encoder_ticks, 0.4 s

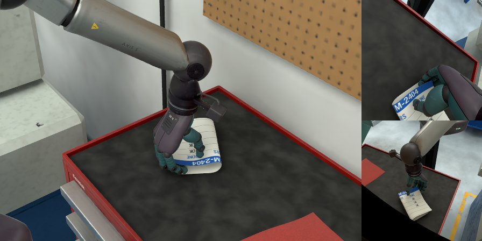R joints 3 61 -52 88 53 67 162, 460 -305 24, 31 -37 -88, -52 71 -48, 31, tips 15 23 124, 21 70 125, 4 70 125, -13 70 122, -28 72 110. Torso joints 819. Camera -317 -375 720, 79 9 -60, 12 -99 1
2087,2745,1455,3046,2651,2812,3896,31,15,23,124,21,70,125,4,70,125,-13,70,122,-28,72,110,819

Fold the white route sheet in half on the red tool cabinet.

2095,2745,1455,3048,2650,2810,3887,33,15,23,124,21,72,126,4,70,125,-13,70,122,-28,73,110,819
